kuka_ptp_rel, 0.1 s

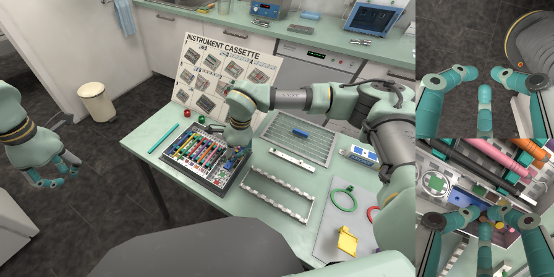R joints 81 40 -94 107 -130 99 -97, 471 -183 32, 0 1 -100, 70 -71 0, 15, tips 0 -16 147, 14 7 147, -14 8 147. L joints 101 60 -99 120 -119 105 -66, 419 291 144, 0 -1 -100, -4 -100 1, 20, tips 0 18 146, 16 -9 147, -15 -9 147. Torso joints 418. Base. Head -11 49. Camera 103 -15 567, 64 -13 -75, -20 -98 0

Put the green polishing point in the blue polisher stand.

R: PTP_REL {A1 0.21, A2 0.08, A3 0.04, A4 0.23, A5 0.10, A6 0.19, A7 0.03}
R: GRIP(15.7)
L: GRIP(20.3)
